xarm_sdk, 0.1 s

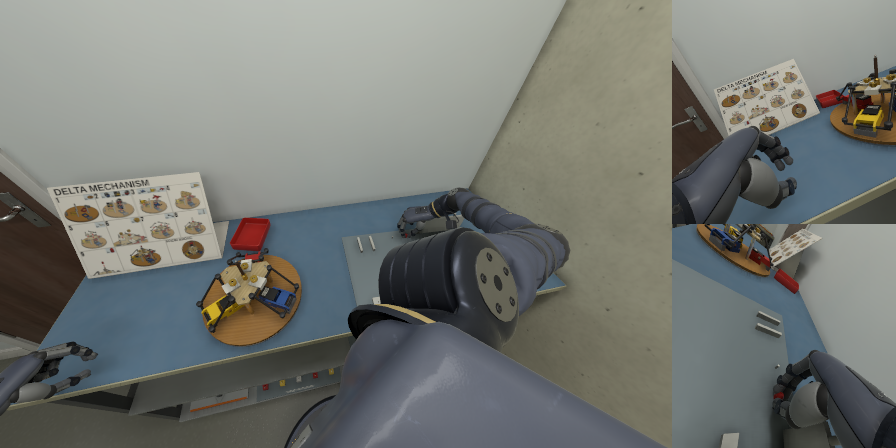R 197 -688 22, 8 3 -100, 94 32 8, 3, tips 15 36 124, 24 55 125, 6 54 125, -9 40 61, -21 39 55. L 611 144 101, -1 -47 -88, -68 65 -34, 16, tips 15 -31 124, 24 -62 125, 6 -63 125, -10 -40 66, -21 -39 59. Base. Head -55 46. Camera 96 -67 661, 40 -57 -72, -82 -57 0
right.set_servo_cartesian([196.7, -688.4, 22.0, 175.3, -0.4, 109.0])
right.set_gripper_position(29)
right.move_thumb(15.5, 36.1, 123.9)
right.move_index(24.0, 54.7, 124.9)
right.move_middle(6.4, 53.9, 125.3)
right.move_ring(-9.5, 39.9, 60.7)
right.move_little(-20.6, 39.0, 54.8)
left.set_servo_cartesian([611.4, 144.3, 101.0, -159.0, -18.9, -140.7])
left.set_gripper_position(143)
left.move_thumb(15.2, -31.4, 124.2)
left.move_index(23.7, -62.4, 125.2)
left.move_middle(6.0, -62.7, 125.5)
left.move_ring(-9.9, -40.4, 66.1)
left.move_little(-21.5, -39.1, 59.3)
base.move(0.0, 0.0, 0.0)
head.move(-55.5, 45.7)

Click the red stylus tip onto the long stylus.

right.set_servo_cartesian([196.8, -688.5, 32.9, 175.3, -0.4, 109.0])
right.set_gripper_position(0)
right.move_thumb(16.5, 47.0, 120.9)
right.move_index(22.8, 50.0, 123.2)
right.move_middle(6.4, 49.2, 123.3)
right.move_ring(-9.5, 40.0, 58.3)
right.move_little(-20.5, 39.0, 53.2)
left.set_servo_cartesian([611.4, 144.4, 100.9, -159.0, -18.9, -140.7])
left.set_gripper_position(148)
left.move_thumb(15.1, -30.9, 124.5)
left.move_index(23.7, -63.1, 124.9)
left.move_ring(-10.1, -40.4, 65.7)
left.move_little(-21.2, -39.2, 59.2)
base.move(0.1, 0.0, 0.0)
